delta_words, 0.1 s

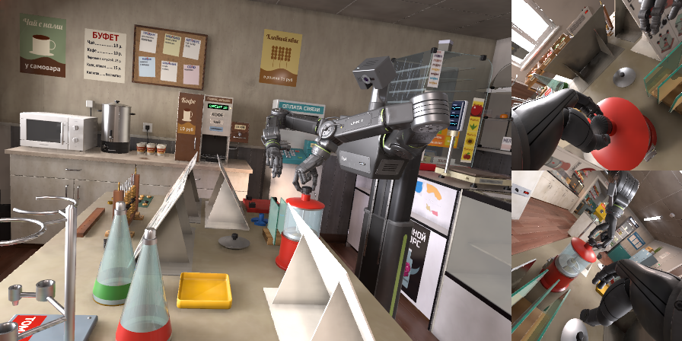R 104 237 1337, -1 96 -26, 15 -26 -95, 44, tips 13 10 104, 20 67 105, 5 67 105, -8 34 56, -18 33 50. L 198 235 1126, 21 98 2, 97 -21 7, 27, tips 12 -18 104, 20 -58 105, 4 -58 105, -8 -35 48, -18 -34 43. Base. Camera 508, 2 17 99, 99 -11 0

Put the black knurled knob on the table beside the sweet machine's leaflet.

R right 0 close 1t500500500m500500500r500500500l500500500 L left 1 near 2 ccw 34 close 15t502482495i499509498m500509497r500499499l500499499 B500500500
